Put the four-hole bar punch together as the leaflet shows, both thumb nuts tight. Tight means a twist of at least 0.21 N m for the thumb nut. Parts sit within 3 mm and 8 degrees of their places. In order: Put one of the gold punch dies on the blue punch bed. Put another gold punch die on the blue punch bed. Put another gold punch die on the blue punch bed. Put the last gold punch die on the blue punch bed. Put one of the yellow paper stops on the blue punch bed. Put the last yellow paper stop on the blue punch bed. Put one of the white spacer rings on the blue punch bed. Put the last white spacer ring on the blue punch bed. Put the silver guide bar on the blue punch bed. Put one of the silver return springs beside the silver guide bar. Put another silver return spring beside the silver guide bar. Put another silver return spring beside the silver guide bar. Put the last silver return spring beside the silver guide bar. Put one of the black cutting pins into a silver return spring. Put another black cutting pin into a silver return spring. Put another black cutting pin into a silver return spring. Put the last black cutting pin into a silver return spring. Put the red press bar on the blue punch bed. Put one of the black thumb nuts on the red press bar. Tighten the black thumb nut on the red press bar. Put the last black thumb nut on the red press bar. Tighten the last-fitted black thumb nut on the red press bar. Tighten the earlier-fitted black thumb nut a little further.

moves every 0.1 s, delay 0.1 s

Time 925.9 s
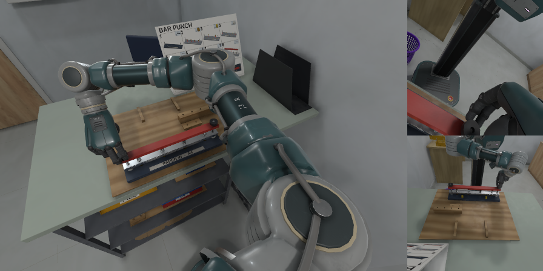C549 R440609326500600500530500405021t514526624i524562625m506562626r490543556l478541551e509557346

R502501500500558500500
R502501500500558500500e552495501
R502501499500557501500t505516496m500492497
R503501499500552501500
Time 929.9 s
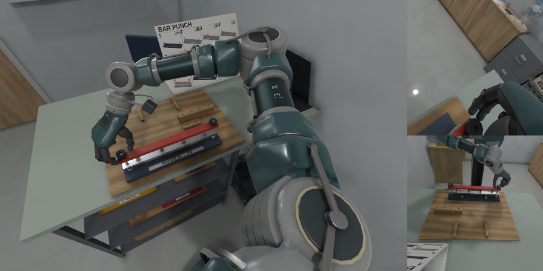C549 R440609326501600501445501417039t515519624i524574625m506574625r490540566l478539559e530547347

R499499498500443500500e448504496
R500500498500444500500
R500500499501444499500e453500490
R500500499501444499500e456496488
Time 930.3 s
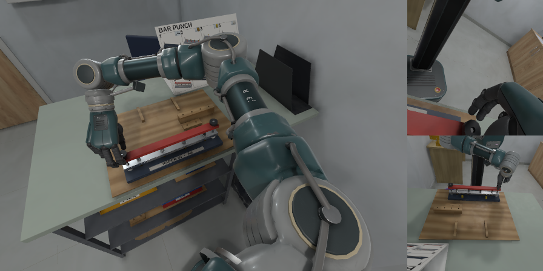C549 R440609326499600499523500403039t515519624i524574625m506574625r490540566l478539559e510549346

R500499499501458499500
R501499499501479499500
hold
hold
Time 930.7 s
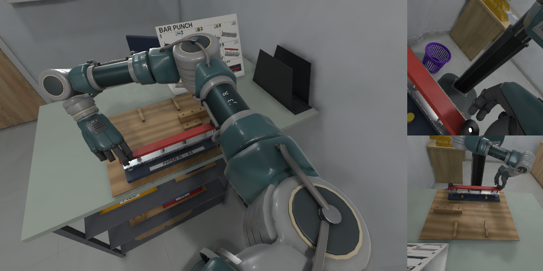C549 R440609326500600499572499431039t515519624i524574625m506574625r490540566l478539559e498548343

hold
hold
R498499499t500502500i500497500m500497500
R497499500t500504500i500495500m500495500
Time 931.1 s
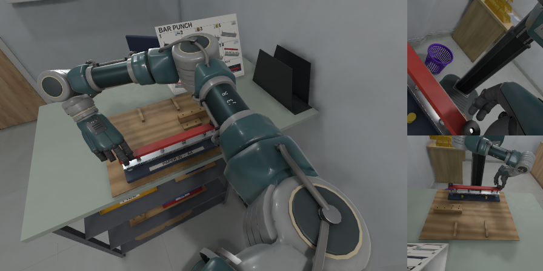C549 R440609326500600499573499432039t515519624i524574625m506574625r490540566l478539559e498548342

Ri500495500
Rt500504500i500495500m500495500
R500499499t500503500i500495500m500495500
Rt500503500i500495500m500495500
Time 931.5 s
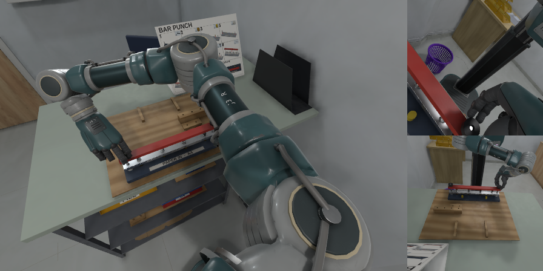C549 R439609327500600500573499432030t515523624i524569625m506569625r490540566l478539559e497548342

Rt500503500i500495500m500498500
R500500499501504500500t500503501i499500500m500501500
R500500499501523500500t500504501
R500500499500544501500t500505500e529503510
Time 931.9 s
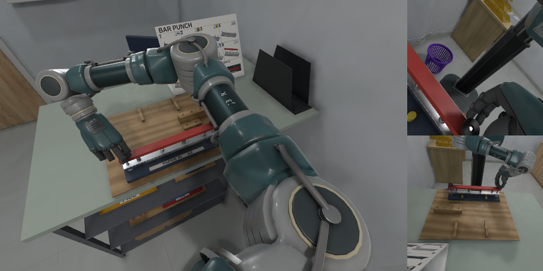C549 R439609327501600500571500430025t515526624i524566626m506567626r490540566l478539559e497548342

R501500499500555501500t500503499i500495499m500498499
R501499499500557500500t501508497i500492498m500495498r500501498l501500499e547499509
R501499498500558500500t503514495i499489497m500492497r500500497l501500497
R501499499500558501500t504517495i498490497m500492498e554495504
